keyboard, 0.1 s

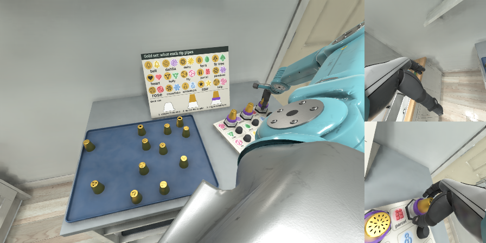R 405 522 631, 1 100 -1, 42 0 91, 59, tips 15 10 125, 21 84 126, 4 84 125. L -506 -23 28, 0 100 0, 79 0 -62, 96, tips 15 12 123, 21 -106 124, 4 -106 125. Base. Head -52 46. Camera 1404, 0 72 69, 100 0 0

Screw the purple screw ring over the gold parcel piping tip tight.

R> q3
